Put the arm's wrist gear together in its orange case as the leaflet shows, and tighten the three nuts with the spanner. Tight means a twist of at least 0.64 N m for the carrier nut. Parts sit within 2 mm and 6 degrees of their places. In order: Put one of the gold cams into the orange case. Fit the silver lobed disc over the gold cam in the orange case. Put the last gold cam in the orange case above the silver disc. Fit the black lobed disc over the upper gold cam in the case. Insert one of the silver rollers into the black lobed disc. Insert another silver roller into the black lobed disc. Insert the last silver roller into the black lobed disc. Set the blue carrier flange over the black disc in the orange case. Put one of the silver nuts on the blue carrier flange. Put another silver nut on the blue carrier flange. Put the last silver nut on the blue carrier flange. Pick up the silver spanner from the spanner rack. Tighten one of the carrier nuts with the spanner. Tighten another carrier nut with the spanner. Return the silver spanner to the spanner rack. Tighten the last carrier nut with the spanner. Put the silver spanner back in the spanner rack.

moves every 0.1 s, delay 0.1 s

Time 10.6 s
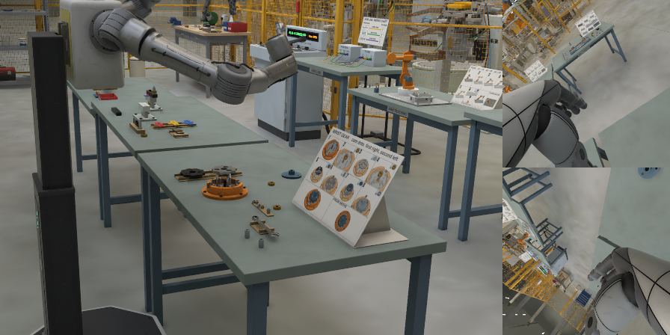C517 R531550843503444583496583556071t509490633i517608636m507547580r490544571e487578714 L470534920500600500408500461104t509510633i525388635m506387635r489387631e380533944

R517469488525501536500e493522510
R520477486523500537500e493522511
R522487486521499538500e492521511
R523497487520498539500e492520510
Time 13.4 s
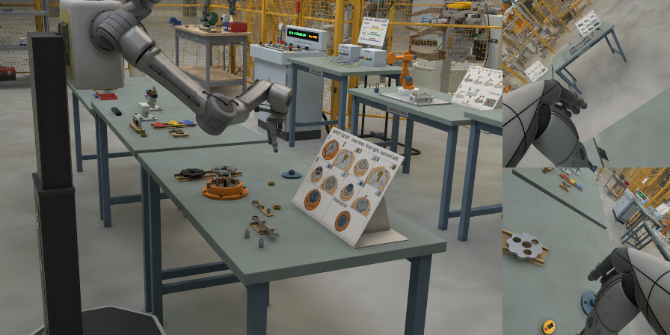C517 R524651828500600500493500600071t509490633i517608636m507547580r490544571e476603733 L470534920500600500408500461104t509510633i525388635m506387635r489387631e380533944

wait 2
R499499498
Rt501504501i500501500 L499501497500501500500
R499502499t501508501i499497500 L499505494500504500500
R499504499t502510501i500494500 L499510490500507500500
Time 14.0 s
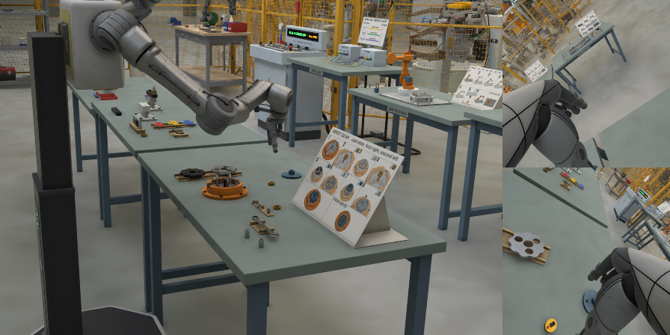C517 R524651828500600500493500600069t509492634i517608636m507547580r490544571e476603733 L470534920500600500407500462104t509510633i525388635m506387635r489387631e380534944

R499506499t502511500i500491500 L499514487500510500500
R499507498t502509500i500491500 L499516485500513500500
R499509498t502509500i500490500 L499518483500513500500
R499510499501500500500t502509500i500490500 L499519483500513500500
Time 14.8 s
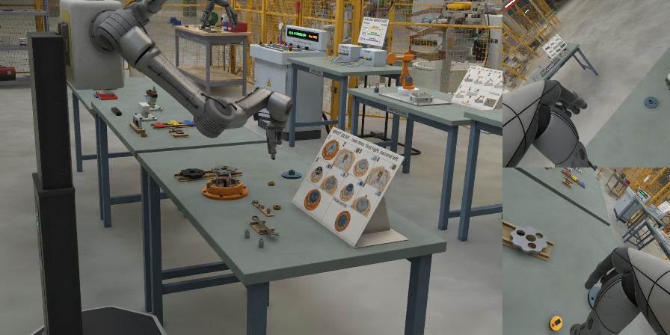C517 R524660827500600501493499600033t513517634i517585636m507547580r490544571e474606734 L470550908500600500400500497104t509510633i525388635m506387635r489387631e377544944

R499516499501501500500t501506500i500495500 L499519483500513500500
R499515498t499502500i500493499m500500499 L499518483500513500500
R498513498t500497500i500499500m499500500 L499518483499513500500
R498512499t500499500i500499500 L499518483499513500500
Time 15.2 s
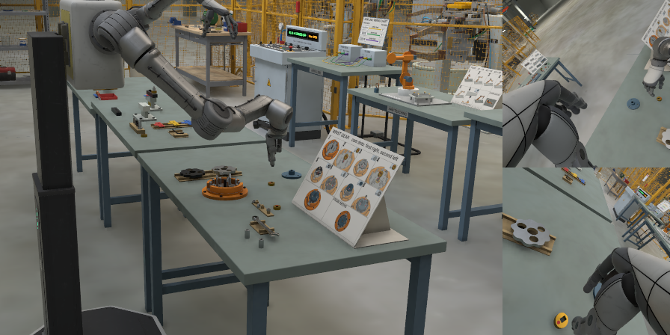C517 R524667828500600501494499600023t514523634i517577635m507547580r490544571e472608735 L470558901500600501402500518104t509510633i525388635m506387635r489387631e378550944

R499510499t500502500 L499519484500513500500
R500509499501500500500 L499519485500513500500
R500508499 L500519486500513500500
R499506499 L500518488500512499500
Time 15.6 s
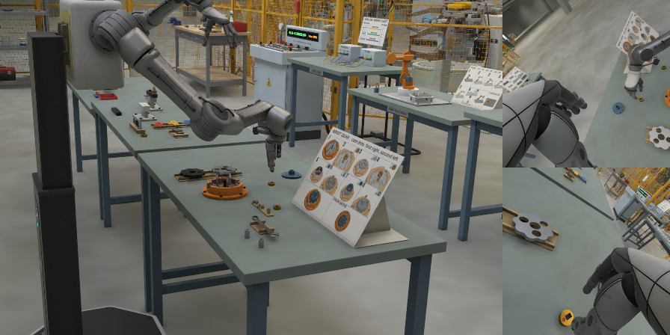C517 R524672828500600502494498600023t514523634i517577636m506547580r490544571e471609737 L470567895500600500407500537104t509510633i525388635m506387635r489387631e379555943

R499505499 L499515491499507500500
R499503499 L498511494500503500500
R499501499
L499501498
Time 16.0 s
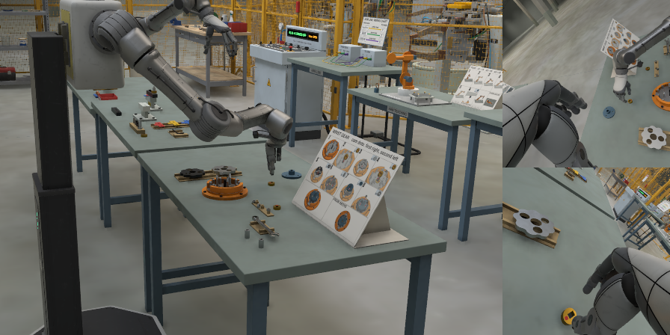C517 R524674828500600502494498600022t514524634i517577636m506547580r490544571e471609737 L470573892500600500411500546104t509510633i525388635m506387635r489387631e378559942

hold
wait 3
R498498498 L498498498
L498497497
hold
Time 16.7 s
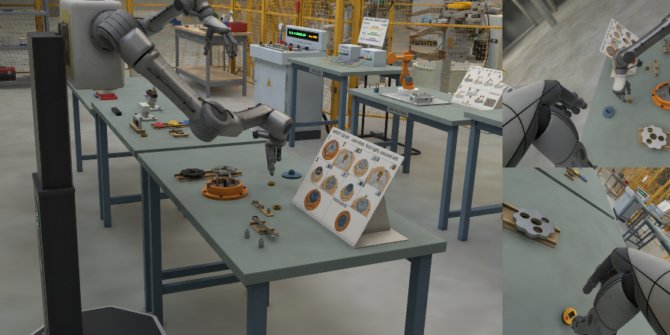C517 R524674827500600502494498600022t514524634i517577636m506547580r490544571e471609737 L470573892500600500411500546104t509510633i525388635m506387635r489387631e378559942

hold
hold
R500505497500503500500
R501512495500505500500
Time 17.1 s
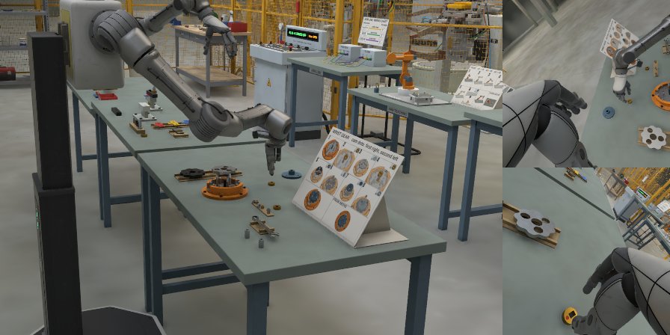C517 R524675827500600502496498600022t514524634i517577636m506547580r490544571e470610737 L470573891500600500411500546104t509510633i525388635m506387635r489387631e378559942

R501518495500504500500
R500520497500503500500
R499517499
R499513499
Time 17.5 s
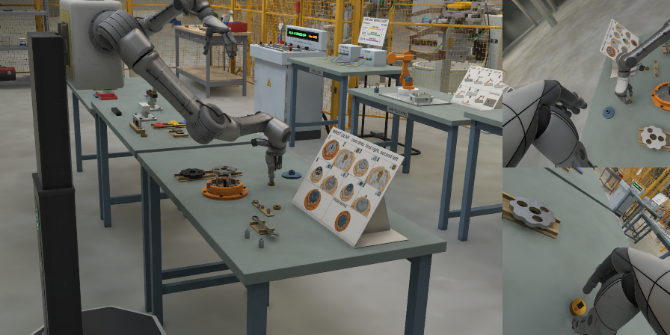C517 R524684826499600502500498600022t514524634i517577636m506547580r490544571e468612739 L470573891500600500411500546104t509510633i525388635m506387635r489387631e378559942

R499506499
R499501499
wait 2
R499500499
R499501499
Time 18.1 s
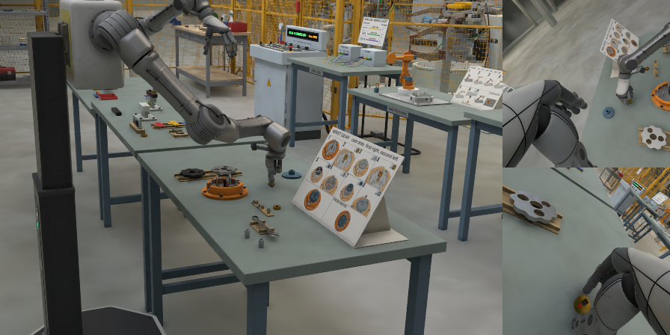C517 R524685826500600502500498600022t514524634i517577636m506547580r490544571e468612740 L470573891500600500411500546104t509510633i525388635m506387635r489387631e378559942

hold
hold
R499500499
R499501499
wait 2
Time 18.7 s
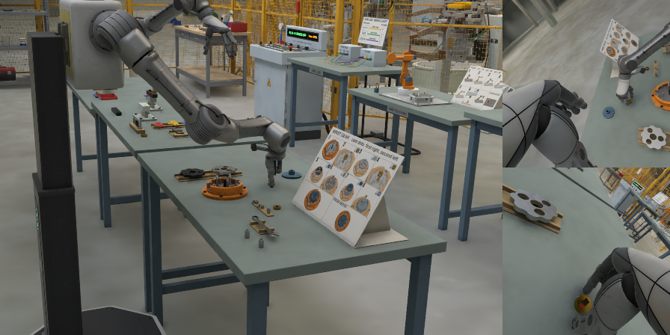C517 R524685826500600502500498600022t514524634i517577636m506547580r490544571e468612740 L470573891500600500411500546104t509510633i525388635m506387635r489387631e378559942

hold
R500500500500499500500t501504500i500496500
R500499501500498500500t501505500i500495500
R500498500t501505500i500495500
Rt501504500i500494500 L499499499
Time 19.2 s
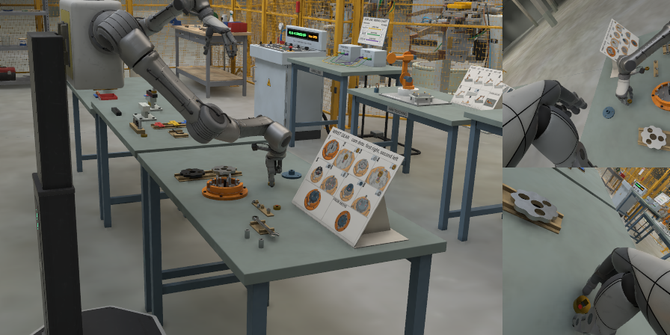C517 R525685827499600501498499600016t515528634i517573636m506547580r490544571e468612741 L470573891500600500411500546104t509510633i525388635m506387635r489387631e379559942

R499499498t501504500i500495500
Rt501504500i500494500
Rt500501500i499499500
Rt500503499i500495498m500500499
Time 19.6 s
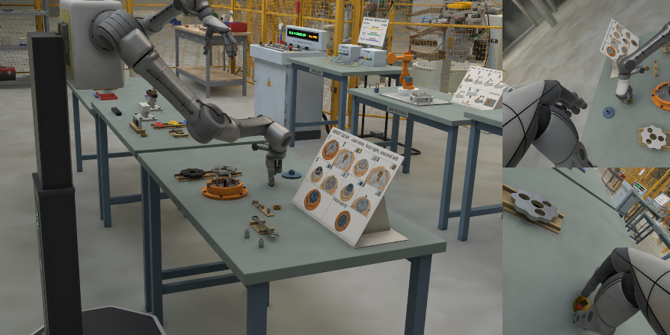C517 R525685827500600501498499600012t515530634i517570636m506547580r490544571e468612741 L470573891500600500411500546104t509510633i525388635m506387635r489387631e378559942

Rt500505499i500493498m501500496r500500497
Rt501507498i501492498
Rt501507499r500500497
Rt500507499m500500497r500500497
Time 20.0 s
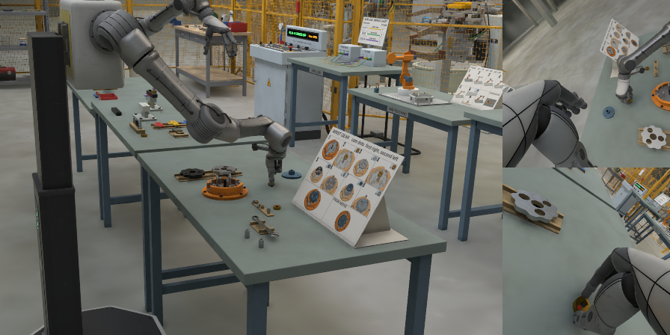C517 R525685827500600501498499600011t515531634i517568636m507547577r490544568e468612741 L470573891500600500411500546104t509510633i525388635m506387635r489387631e378559942

Rt500506499m500500497r500500497
hold
R499497499t500506498m500500497r499501498
R499489499
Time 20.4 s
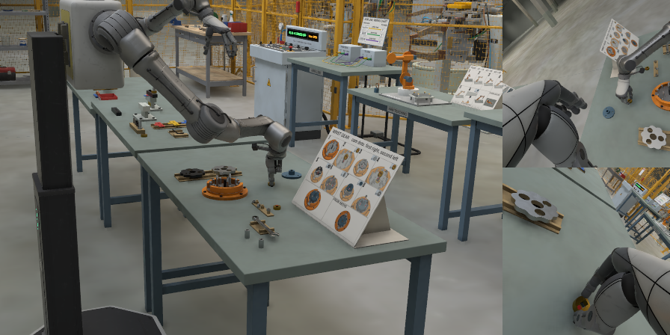C517 R525685827500600501498499600011t515530634i517568636m507547574r489544565e468612741 L470573891500600500411500546104t509510633i525388635m506387635r489387631e378559942

R499479499t500507498r500501498
R497471498501495500500
R493467495501490500500t500507499i501494499
R485469490500486500500t500507499
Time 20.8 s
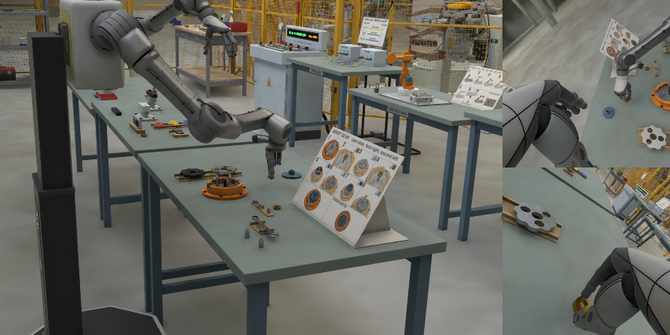C517 R523674826500600502491498600011t515530634i517568636m507547572r489545563e471609736 L470573891500600500411500546104t509510633i525388635m506387635r489387631e378559942

R477473485500482501500t500507499
R471478481500481501500t500507498
R468483480500481501500t500506498
R466488479500480501500t500506498
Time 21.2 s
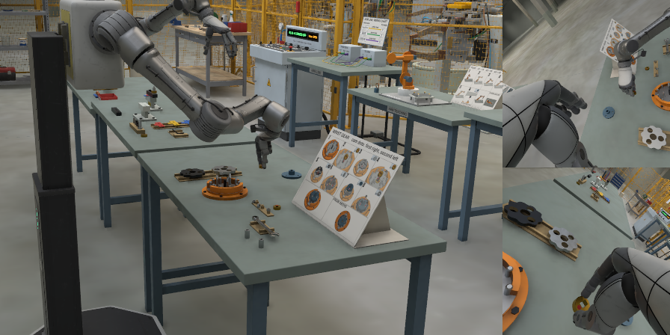C517 R512665819500600502465499594011t515531634i517569636m507547572r489545563e472607725 L470573891500600500411500546104t509510633i525388635m506387635r489387631e378559942

R466491478500480502500t500506499
R465493478499480502500t500506499
R465495479499481501500t500506499
R465498478500481501500t500507498
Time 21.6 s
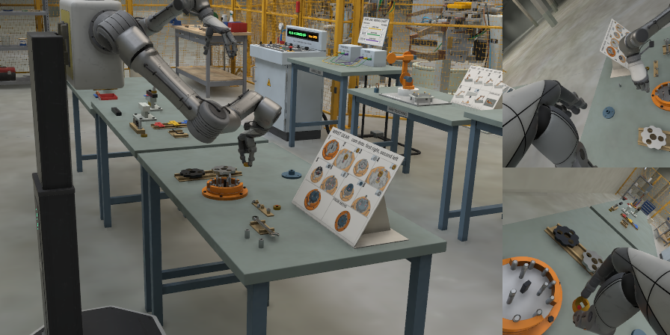C517 R497662810500600501440499580011t515531634i517568636m507547572r489545563e471605717 L470573891500600500411500546104t509510633i525388635m506387635r489387631e378559942

R465500478500481501500t500507498
R466503479500482502500t500507498
R470506481499484502500t500506499
R480508488499490501500t500506499
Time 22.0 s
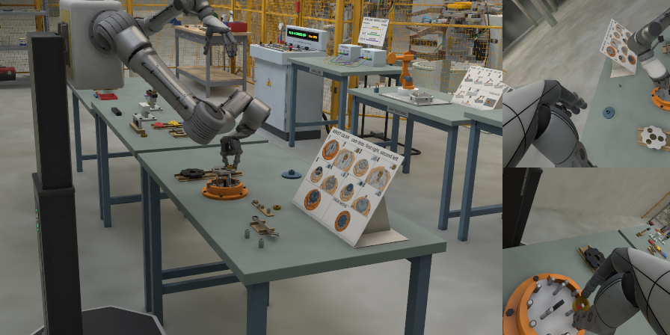C517 R484663801499600501421499562011t515531634i517568636m507547572r489545563e468605710 L470573891500600500411500546104t509510633i525388635m506387635r489387631e378559942

R490509494t500506499
R496505498t500507499
R498501499t500507499
Rt500506498
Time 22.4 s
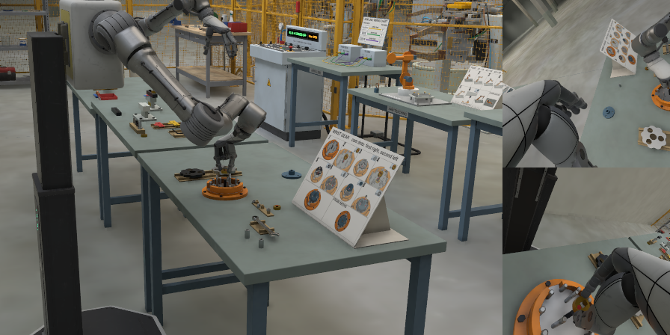C517 R481666800498600500420499559011t515531634i517568636m507547572r489545563e467605710 L470573891500600500411500546104t509510633i525388635m506387635r489387631e378559942

Rt500506498
R499500499t500506498
R500505499t499506499
R501510500499500501500t499506499
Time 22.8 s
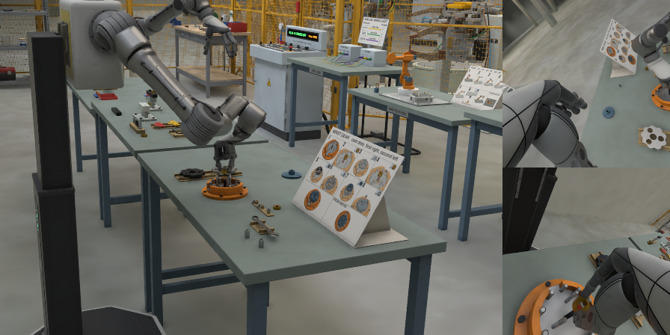C517 R481667800498600500420498559011t515531634i517568636m507547572r489545563e467606710 L470573891500600500411500546104t509510633i525388635m506387635r489387631e378559942

R500512500t499506499
R499511500t499507498
R499507499t499507498
Rt499507498
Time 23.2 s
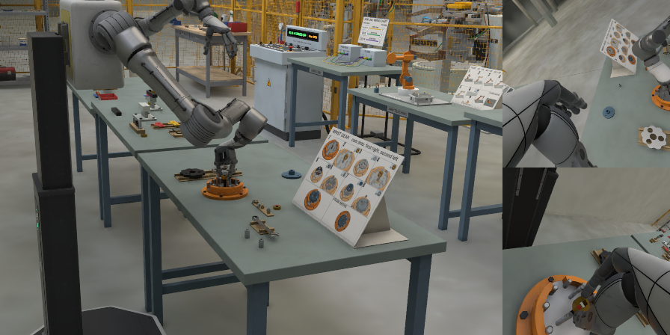C517 R482671800497600499420498559011t515531634i517568636m507547572r489545563e467607712 L470573891500600500411500546104t509510633i525388635m506387635r489387631e378559942

Rt499506499
Rt499506499
Rt499506499
R499500499501501500500t499507498
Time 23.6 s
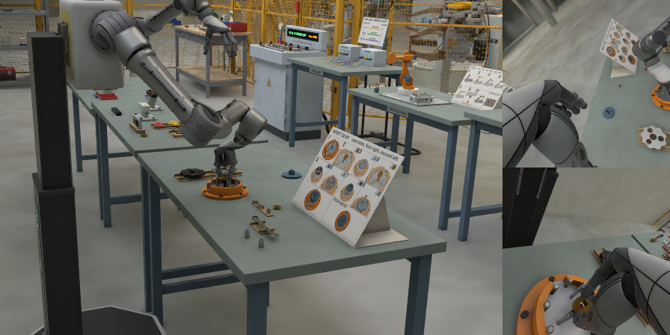C517 R482671800497600499420498559011t515530634i517568636m507547572r489545563e466607712 L470573891500600500411500546104t509510633i525388635m506387635r489387631e378559942

R500501499502501500500t499507498
R500503499t499507498
R499505499t499506499
Rt499506499
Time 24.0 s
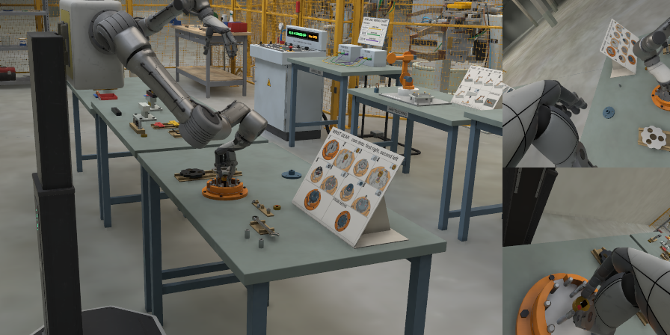C517 R482673800497600501420497560011t515531634i517568636m507547572r489545563e466608711 L470573891500600500411500546104t509510633i525388635m506387635r489387631e378559942

Rt499506499
Rt499506498i500495498
Rt499505499r500500501
R499501499t499505499m500500501
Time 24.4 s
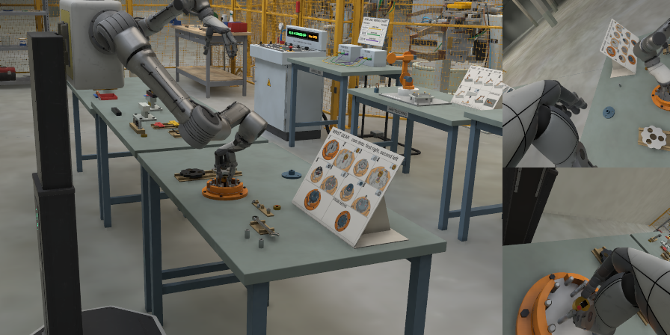C517 R482673800497600501420497560011t515530634i516568635m507547572r489545563e465608711 L470573891500600500411500546104t509510633i525388635m506387635r489387631e378559942

R499507499t499505499r500500502
R499513499t499506499
R499515499t499505499
R499514498t499505499
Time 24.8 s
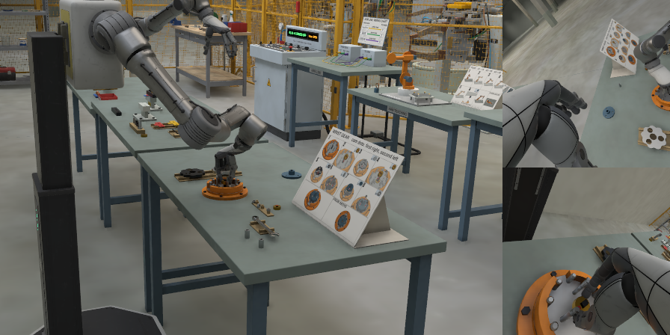C517 R482677800497600501420497560011t515531634i516568635m507547573r489545565e465609713 L470573891500600500411500546104t509510633i525388635m506387635r489387631e378559942

R499510498t499504499i501495499
R498505498t499505499
Rt499505499i501494499
Rt499506499r500500499
Rt499505499i501495499
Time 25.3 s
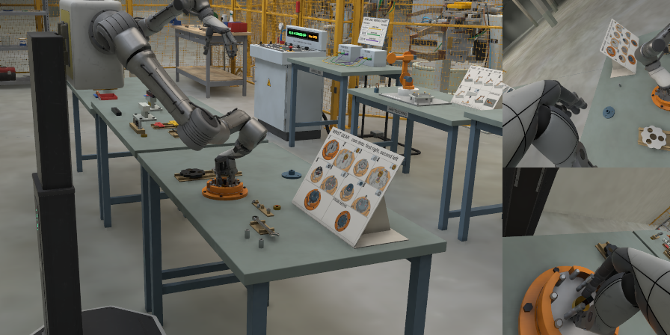C517 R482679800497600501420497561011t515530634i516568635m507547573r489545564e464610713 L470573891500600500411500546104t509510633i525388635m506387635r489387631e378559942

Rt499502500i500498500
Rt500499500i500501500r500500501
Rr500500501
Rt500499500i500501500
Rt500499500i500501500
Rt499497500i500503500
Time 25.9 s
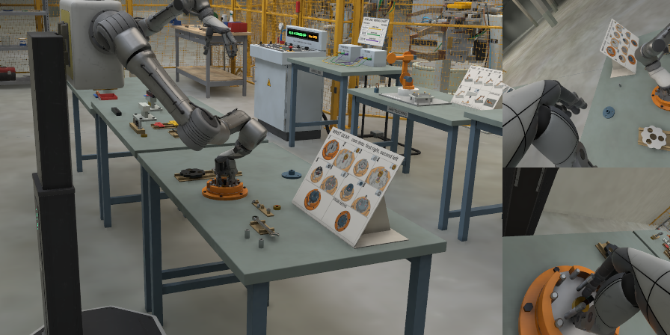C517 R482680800497600501420497560013t515529634i516570636m507547573r489545565e464610713 L470573891500600500411500546104t509510633i525388635m506387635r489387631e378559942

Ri500503500
Rt500498500i501503500
hold
R499498499
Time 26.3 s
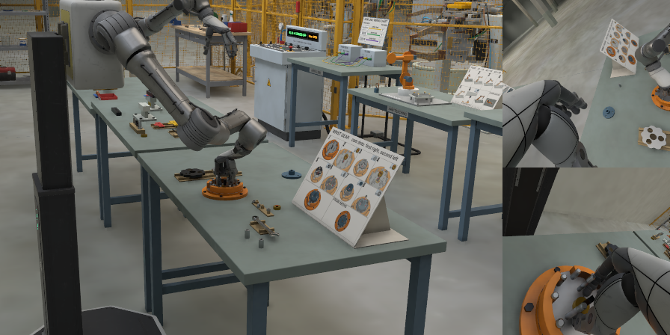C517 R482680800497600501420497560018t515527634i516574636m507547573r489545565e464610713 L470573891500600500411500546104t509510633i525388635m506387635r489387631e378559942

R499492499
R499485499i500500499
R499478498
R499474498i500499499
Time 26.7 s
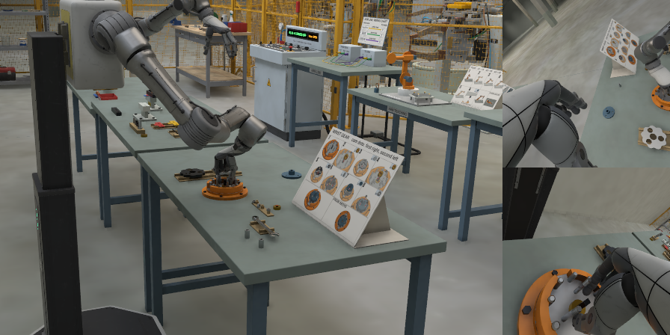C517 R481674800498600501420497560018t515527634i516574635m507547573r489545565e465608711 L470573891500600500411500546104t509510633i525388635m506387635r489387631e378559942

R500476499i500499500
R500481500i500499500
R500489500i500500501m500500502r500499502
R499495499t500501500r500499504
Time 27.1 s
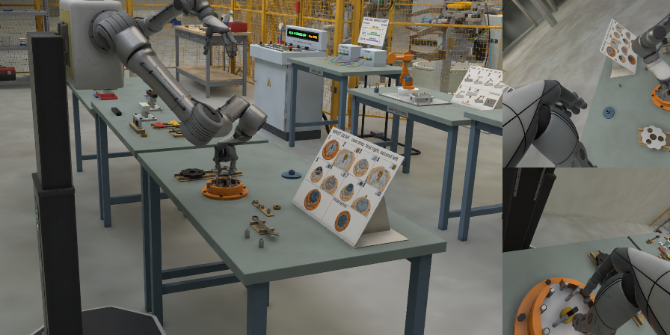C517 R482666800498600501420497560018t515526634i516574635m507547573r489545566e467606710 L470573891500600500411500546104t509510633i525388635m506387635r489387631e378559942

Rm499501504r500499505
Rm499501504
Rt500499500i500501500m500500502
R499497501500501500500t499495500i499505500m500500502
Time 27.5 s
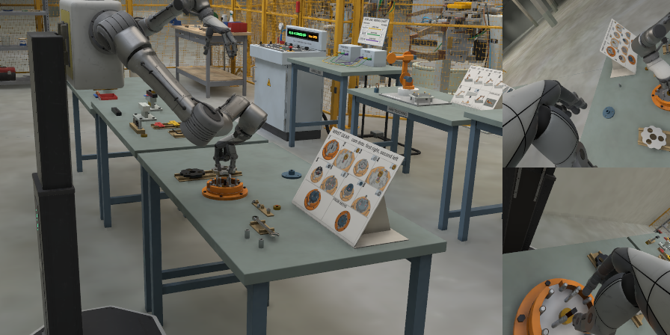C517 R482666800497600501420497560018t515527634i517574636m507548577r489544570e467606710 L470573891500600500411500546104t509510633i525388635m506387635r489387631e378559942

R499495504500502500500t499492500i500508500m500500502r500500501
R499494508500504500500t499490500i500510500
R499494513500505500500t498489500i500511500
R498494519500507500500t498489500i500511500m500499501
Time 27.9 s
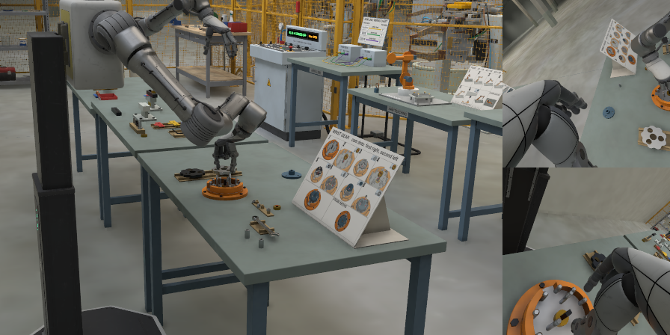C517 R482664803497600501423497564033t513517634i516585636m507548579r489544571e467606711 L470573891500600500411500546104t509510633i525388635m506387635r489387631e378559942

R497494524500508499500t498489500i500511500
R497495528500509499500t498489500i500511500
R498496532500511499500t498489499i500511499
R498497533500512499500t498489499i500511500
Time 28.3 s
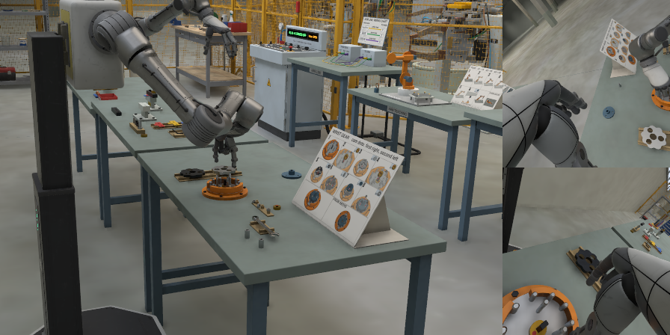C517 R481662816498600501433498574054t511503634i516599636m507547580r489544571e468609719 L470573891500600501411500546104t509510633i525388635m506387635r489387631e378559942

R497498533500511499500t498489499i500510499
R497500533501511499500t498490499i500509499
R497500534501511499500
R497501533500511499500
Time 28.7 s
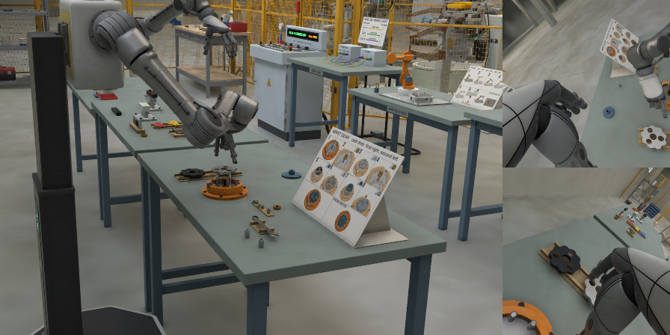C517 R480662831498600500447499585073t509490633i516612634m507547580r489544571e466613729 L470573891500600501411500546104t509510633i525388635m506387635r489387631e378559942

R497502533500511499500
R497503533501512499500
R497505533501512499500
R498506531500511499500
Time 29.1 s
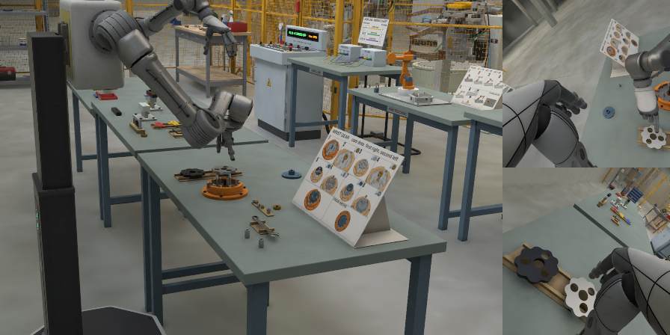C517 R479664845499600500462499592074t509490633i516612634m507547580r489544571e463616741 L470573892500600501411500546104t509510633i525388635m506387635r489387631e378559942

R498508529500510499500
R498509524500509498500
R498510519500508498500
R498509511501505499500
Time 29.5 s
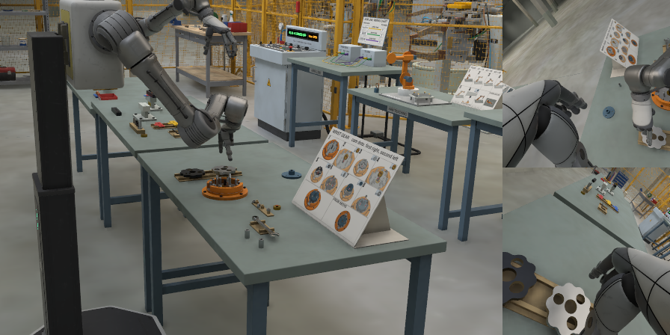C517 R479668857499600499475501597074t509490633i516612634m507547580r489544571e460618751 L470573892500600500411500546104t509510633i525388635m506387635r489387631e379559942

R499508505
R499508501
R500507499
R500504498
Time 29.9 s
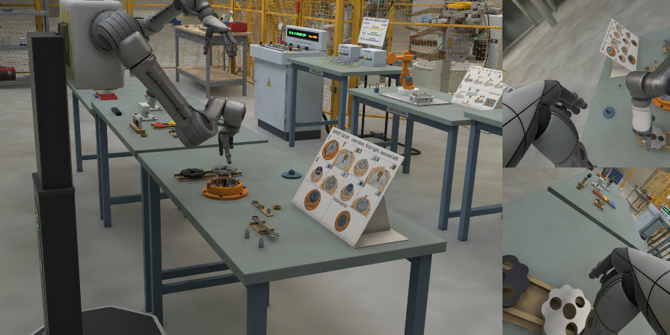C517 R479672858500600500476500597074t509490633i516612634m507547580r489544571e458619753 L470573891500600500411500546104t509510633i525388635m506387635r489387631e379559942

hold
R499499499
hold
R499500499
R499506499
R499512500
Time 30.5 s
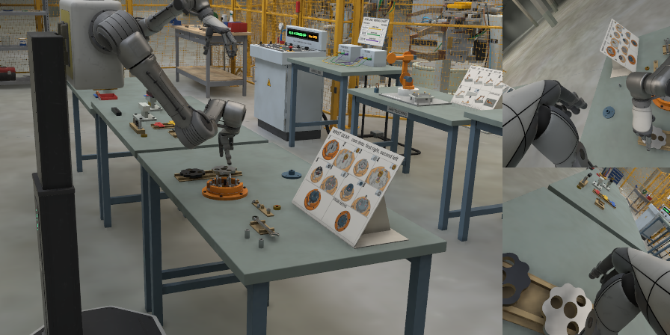C517 R479673859500600500476500597074t509490633i516612634m507547580r489544571e458620753 L470573892500600500411500546104t509510633i525388635m506387635r489387631e379559942

R499516500
R499518500
R499516499
R499512498
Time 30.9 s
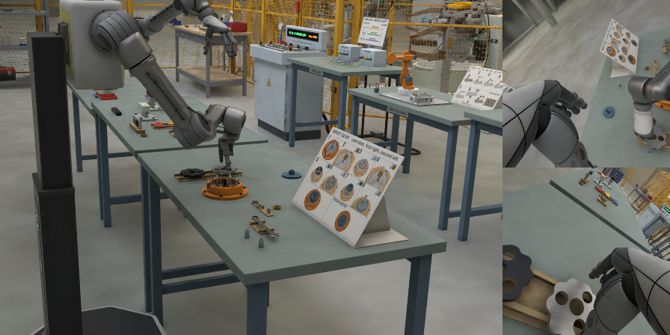C517 R479680859500600500476500597074t509490633i516612634m507547580r489544571e456621754 L470573892500600500411500546104t509510633i525388635m506387635r489387631e379559942

hold
hold
R500499499
hold
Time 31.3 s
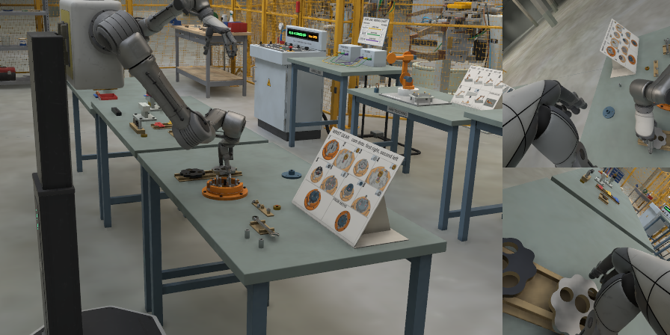C517 R479683859500600500476500597074t509490633i516612634m507547580r489544571e455621755 L470573891500600500411500546104t509510633i525388635m506387635r489387631e379559942

R499499499t501504501i500498501
Rt501507501i500495501
Ri500496501
Rt500499500i500495500
Rt500498500i500494500
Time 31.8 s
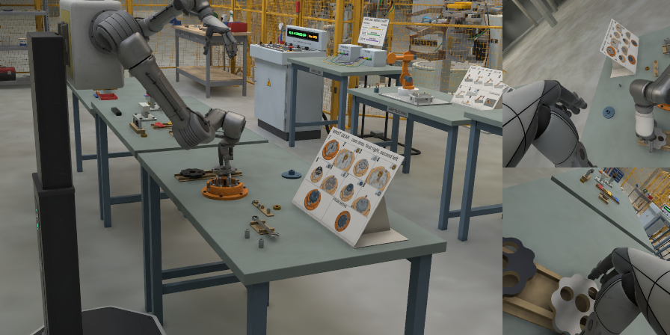C517 R479683859500600500476500597067t509494634i516607635m507547580r489544571e455621755 L470573891500600500411500546104t509510633i525388635m506387635r489387631e379559942

hold
Rt500514502i500489502m500500499r500500499
Rt501528502i501476502m500500497r500500497
Rt502539501i502464501m500500496
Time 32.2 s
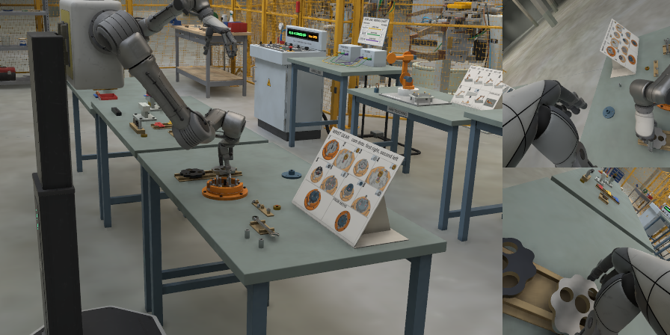C517 R479683859500600500476500597064t510495634i516603636m507547579r489544570e455621755 L470573892500600500411500546104t509510633i525388635m506387635r489387631e379559942

Rt501537500i502464500r500500497
Rt501537500i502462499m500500497r500500497
Rt501537500m500500497r500500497
Rt501537500m500500497r500500497
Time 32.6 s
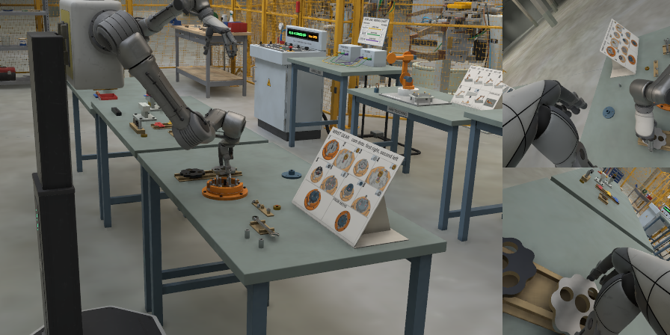C517 R479683859500600500476500597062t510496634i517603636m507547574r489544566e455621755 L470573892500600500411500546104t509510633i525388635m506387635r489387631e379559942

R499498499t501537500i501463499m500500497r500500497
R499490499t501537500m500500497r500501497e500499502
R499481499t501537500m500500497r500501497
R500475498500496500500t501537500m500500497
